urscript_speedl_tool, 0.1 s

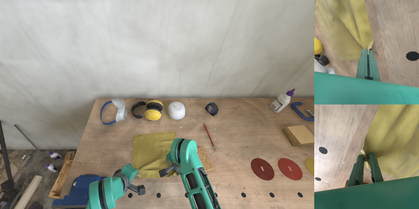R 91 707 188, 0 100 1, -71 -1 71, 17. L -95 695 180, 27 84 47, -49 54 -68, 2. Base. Head 0 50. Camera 1585, 0 76 65, 100 0 0

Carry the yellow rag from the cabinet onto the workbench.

speedl(in_tool([0.000, 0.000, 0.000, 0.00, 0.00, 0.00]), a=5) # right
rq_move(169) # right
speedl(in_tool([0.000, 0.000, 0.000, 0.00, 0.00, 0.00]), a=5) # left
rq_move(211) # left
set_base([0.000, 0.000, 0.00])
set_head([0.00, 0.00])
